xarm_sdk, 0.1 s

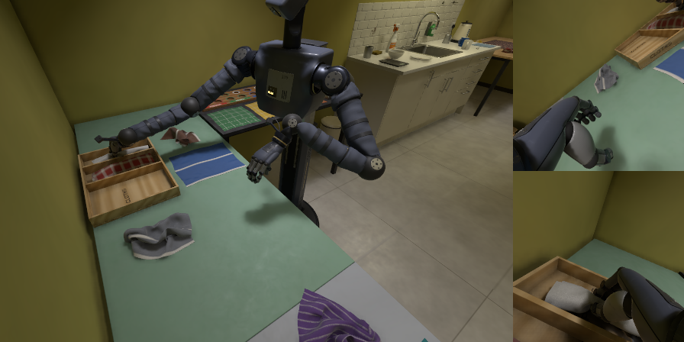R 631 -589 41, 24 -32 -92, -31 -92 24, 0, tips 15 39 125, 22 53 126, 4 50 126, -13 48 121, -28 90 109. L 403 122 142, 13 -4 -99, -96 25 -14, 60, tips 15 -9 124, 21 -84 125, 4 -84 125, -13 -85 122, -28 -87 109. Base. Camera 996 567 732, -63 -48 -61, -62 78 2
right.set_servo_cartesian([630.6, -588.6, 40.5, 165.2, -18.6, -13.9])
right.set_gripper_position(0)
right.move_thumb(15.2, 38.6, 125.2)
right.move_index(22.5, 53.1, 126.3)
right.move_middle(3.7, 50.3, 126.5)
right.move_ring(-12.9, 48.0, 121.5)
right.move_little(-28.2, 90.3, 108.9)
left.set_servo_cartesian([402.9, 121.7, 142.0, -172.0, -0.2, -104.9])
left.set_gripper_position(528)
left.move_thumb(15.2, -9.4, 124.1)
left.move_index(21.2, -84.0, 125.5)
left.move_middle(4.0, -84.1, 125.2)
left.move_ring(-12.7, -84.7, 121.8)
left.move_little(-27.6, -87.2, 109.5)
base.move(0.0, 0.0, 0.0)

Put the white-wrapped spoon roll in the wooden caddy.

right.set_servo_cartesian([630.7, -588.5, 40.3, 165.8, -18.2, -14.1])
right.move_thumb(17.0, 58.4, 117.7)
right.move_index(20.4, 40.9, 121.5)
right.move_middle(4.5, 44.1, 123.1)
right.move_ring(-12.7, 48.2, 121.5)
right.move_little(-27.9, 90.2, 109.0)
left.set_servo_cartesian([402.8, 121.8, 142.0, -172.0, -0.2, -104.9])
left.move_thumb(15.3, -9.4, 124.2)
left.move_index(21.3, -84.4, 125.4)
left.move_middle(4.1, -83.9, 125.1)
left.move_ring(-12.6, -84.7, 121.8)
left.move_little(-27.1, -86.4, 109.5)
